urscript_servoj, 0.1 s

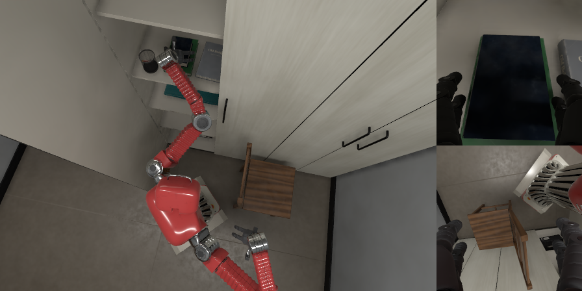R joints 138 73 -76 132 137 -116 -56, 261 -306 1126, 3 3 -100, -61 79 0, 126, tips 18 -74 147, 18 74 147, -18 74 147, -18 -74 147. L joints 119 5 50 80 -76 -97 51, 469 670 1291, 47 52 -72, 74 -68 -1, 126, tips 18 74 147, 18 -74 146, -18 -74 147, -18 74 147. Torso joints 334. Camera 152 -114 2365, 19 22 -96, 83 -55 4
servoj([2.4059, 1.2780, -1.3308, 2.2961, 2.3844, -2.0162, -0.9777]) # right
rq_move(0) # right
set_thumb([0.018, -0.074, 0.147]) # right
set_index([0.018, 0.074, 0.147]) # right
set_middle([-0.018, 0.074, 0.147]) # right
set_ring([-0.018, -0.074, 0.147]) # right
servoj([2.0778, 0.0926, 0.8711, 1.3918, -1.3237, -1.6883, 0.8968]) # left
rq_move(0) # left
set_thumb([0.018, 0.074, 0.147]) # left
set_index([0.018, -0.074, 0.146]) # left
set_middle([-0.018, -0.074, 0.147]) # left
set_ring([-0.018, 0.074, 0.147]) # left
set_torso([0.334])

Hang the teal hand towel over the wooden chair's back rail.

servoj([2.1216, 0.0727, 0.8170, 1.3822, -1.3700, -1.7318, 0.9108]) # left
set_thumb([0.019, 0.073, 0.147]) # left
set_index([0.018, -0.074, 0.147]) # left
